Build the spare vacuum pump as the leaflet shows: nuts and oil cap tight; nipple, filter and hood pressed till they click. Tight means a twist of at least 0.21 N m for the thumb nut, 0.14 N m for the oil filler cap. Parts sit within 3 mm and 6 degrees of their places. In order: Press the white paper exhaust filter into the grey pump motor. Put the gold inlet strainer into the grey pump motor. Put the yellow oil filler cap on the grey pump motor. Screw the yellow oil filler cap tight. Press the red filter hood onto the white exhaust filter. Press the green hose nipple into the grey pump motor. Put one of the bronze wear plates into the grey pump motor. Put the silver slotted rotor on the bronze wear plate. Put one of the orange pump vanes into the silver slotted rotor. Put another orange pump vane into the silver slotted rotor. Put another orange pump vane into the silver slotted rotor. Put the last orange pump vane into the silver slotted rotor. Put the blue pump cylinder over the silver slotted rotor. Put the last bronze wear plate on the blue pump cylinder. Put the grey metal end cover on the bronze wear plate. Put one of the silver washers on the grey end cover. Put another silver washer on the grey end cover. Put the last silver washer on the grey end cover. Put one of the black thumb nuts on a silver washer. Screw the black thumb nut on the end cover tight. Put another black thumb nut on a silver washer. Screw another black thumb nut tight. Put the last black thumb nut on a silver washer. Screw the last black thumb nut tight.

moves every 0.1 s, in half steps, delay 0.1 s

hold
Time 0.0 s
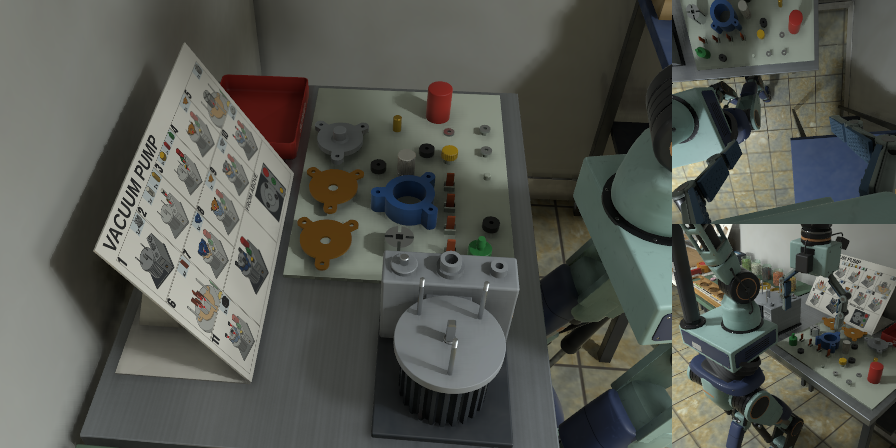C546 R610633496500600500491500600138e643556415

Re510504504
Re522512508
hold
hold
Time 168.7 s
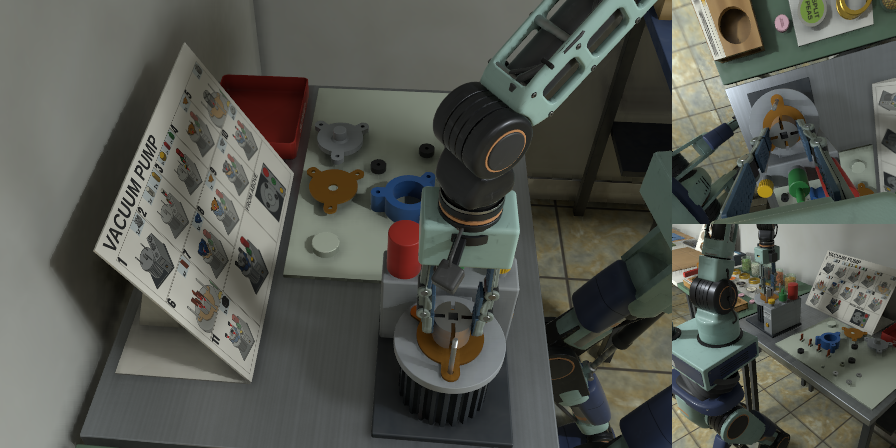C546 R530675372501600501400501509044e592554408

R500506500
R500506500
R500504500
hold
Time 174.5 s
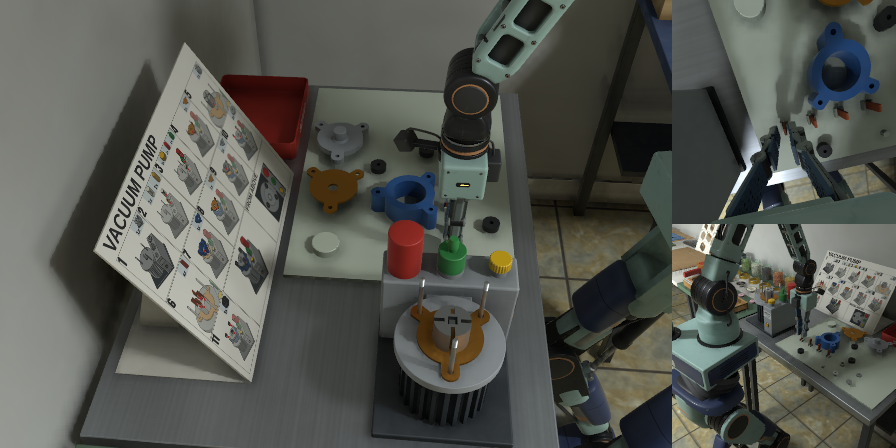C546 R538705431501600500509500600017e581559422

hold
R500500500
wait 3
R500500500500500500495
R502500501
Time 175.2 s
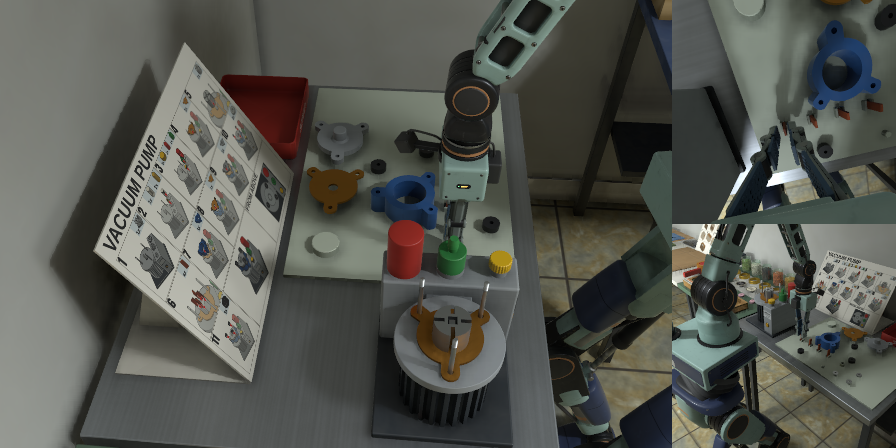C546 R538705431501600500509500600017e581559422

hold
hold
R499500502
hold
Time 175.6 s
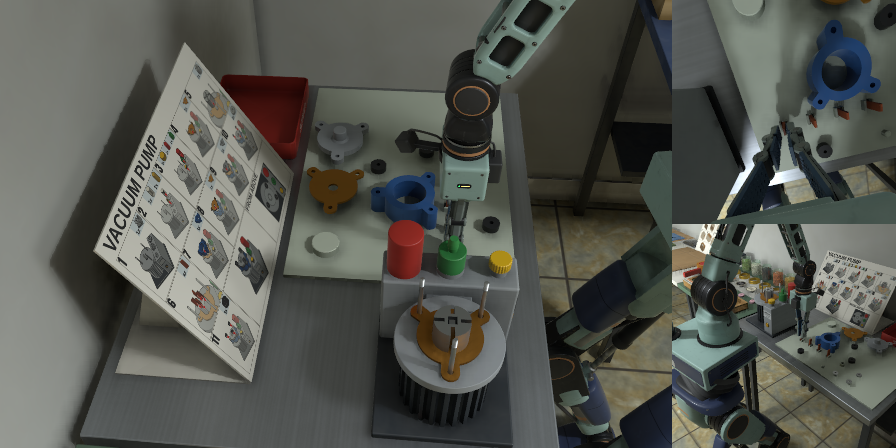C546 R538705432501600500509500600012e582559422

hold
R500500500500500500503
R500500500500500500503
R500500500500500500503
R500500500500500500495
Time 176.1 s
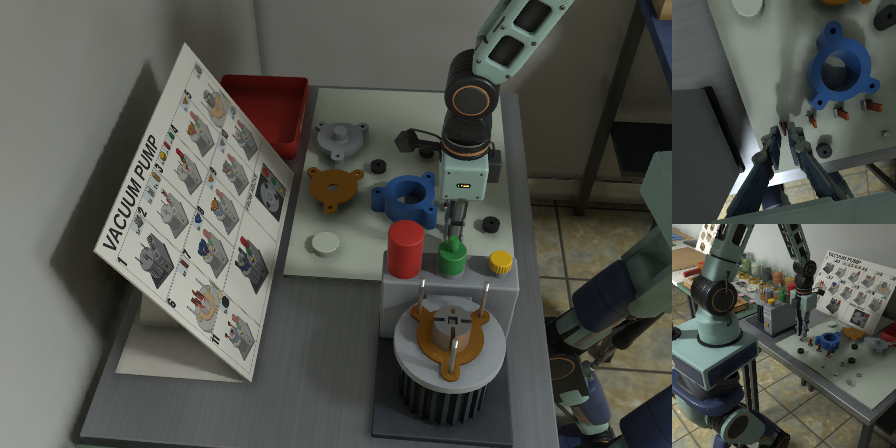C546 R538705432501600500509500600015e581559422

hold
hold
hold
R500500500500500500491
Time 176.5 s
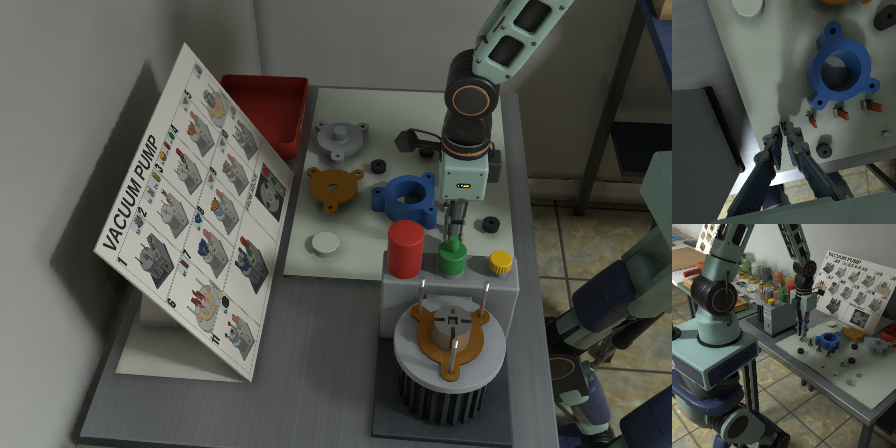C546 R538705432501600500509500600009e581559422

hold
hold
hold
hold
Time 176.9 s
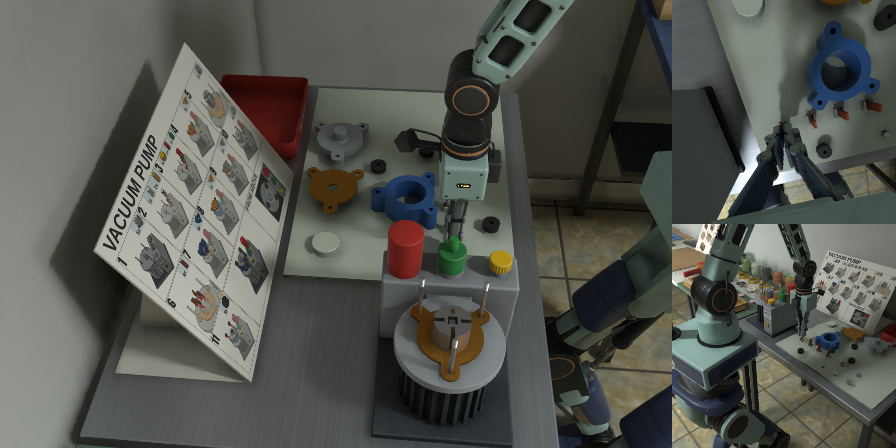C546 R538705432501600500509500600003e581559422

hold
R500492500
R497482500499500502500
R500470500
R501460498
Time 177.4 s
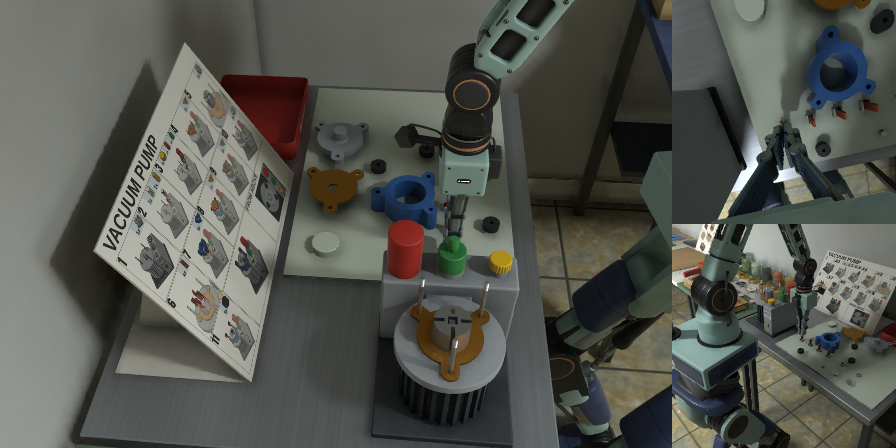C546 R538702432500600500509500600003e585557422

R501446498
R500436497
R500426494
R499414492
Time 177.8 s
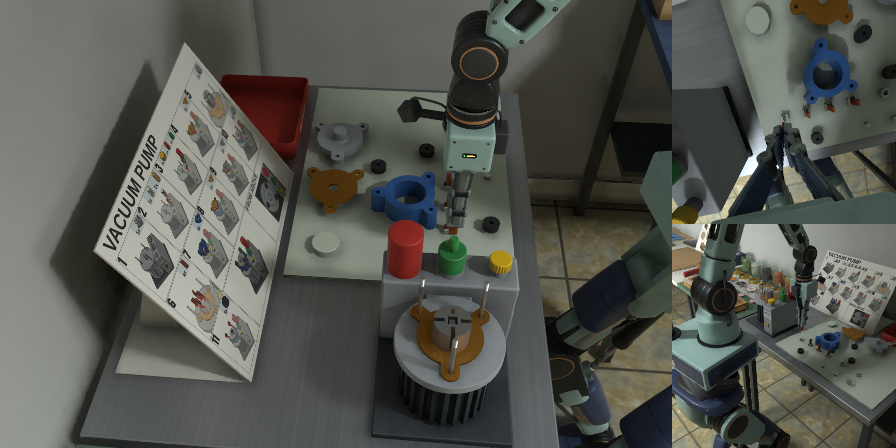C546 R538688431499600500509500600003e597552421

R499412492
R499410492
R497410492500502497500
R494410492
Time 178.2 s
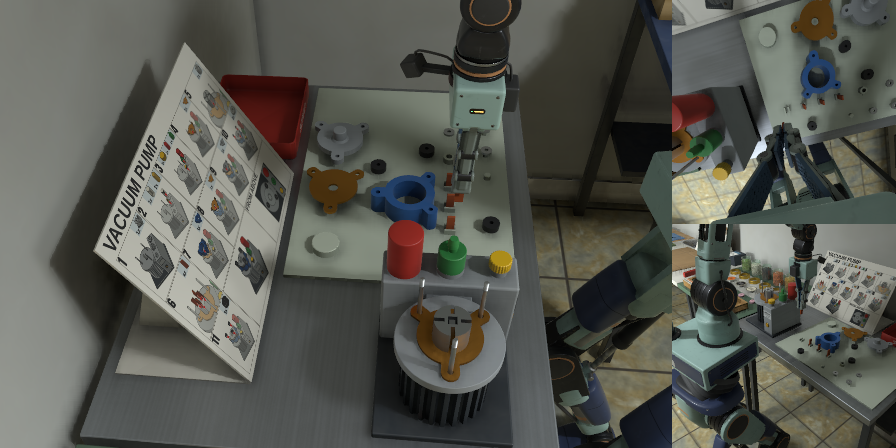C546 R538668429500600500510500600003e610548419

R493414483
R495424469
R496450446
R494476425
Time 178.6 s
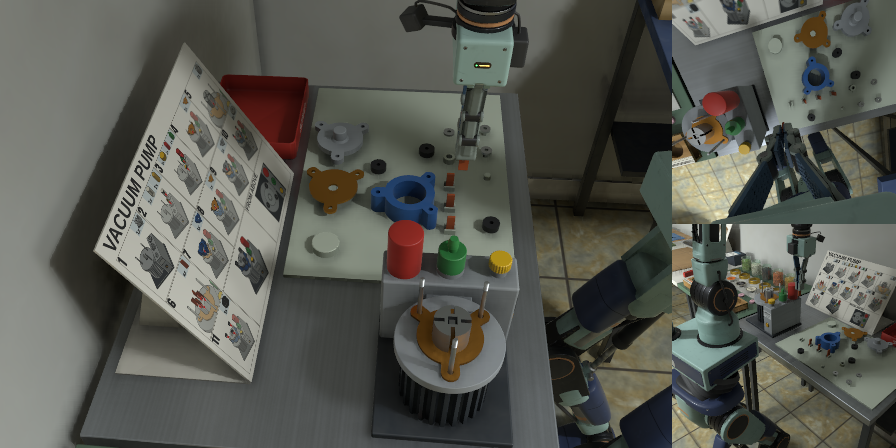C546 R537652422500600500510500599003e618547418

R493492411
R492498406
R495500408
R495500411
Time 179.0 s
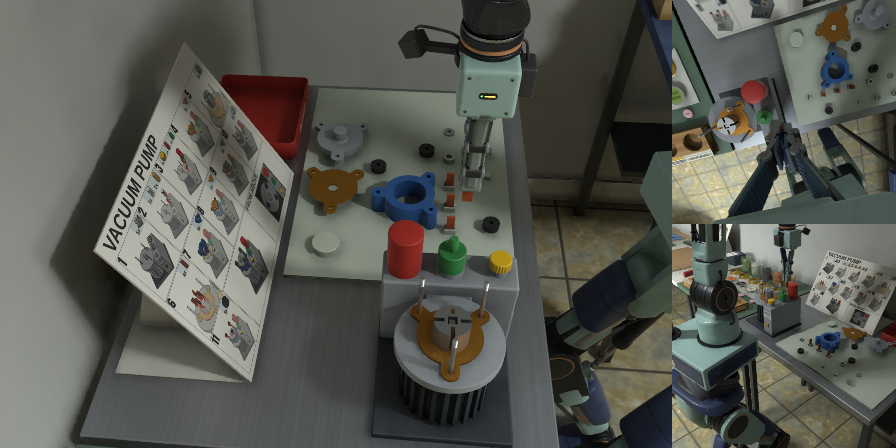C546 R536651403501600501510499600003e616547416

R495500411
R494504413
R491506413
R492510418
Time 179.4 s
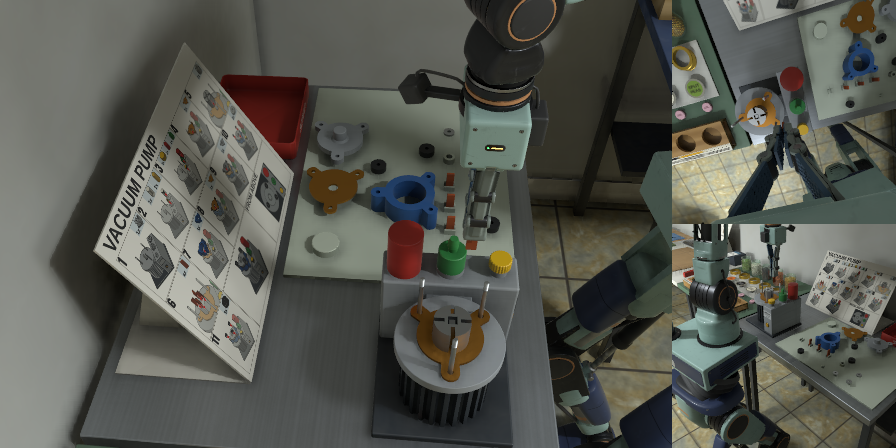C546 R534651383501600500510499599003e610548412

R494526434
R497542455
R498548477
R498544493
